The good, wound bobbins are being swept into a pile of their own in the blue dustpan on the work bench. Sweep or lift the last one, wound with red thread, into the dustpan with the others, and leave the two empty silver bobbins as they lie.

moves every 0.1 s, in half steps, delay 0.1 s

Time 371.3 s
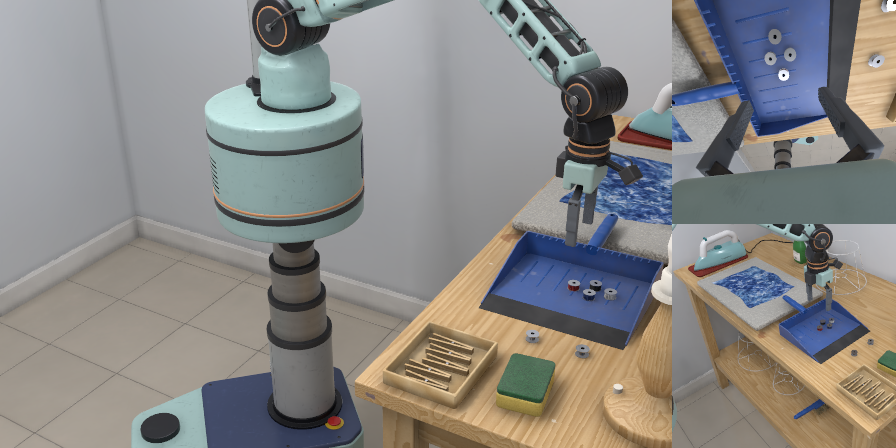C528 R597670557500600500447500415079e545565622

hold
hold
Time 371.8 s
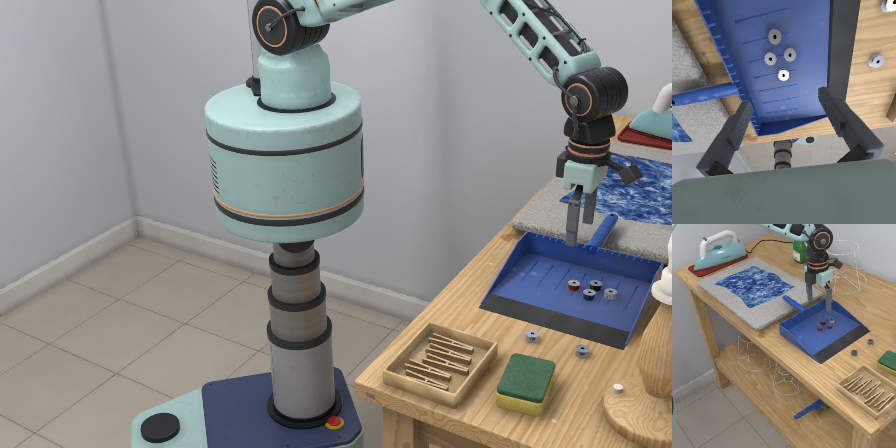C528 R597670557500600500447500415079e545565622

done
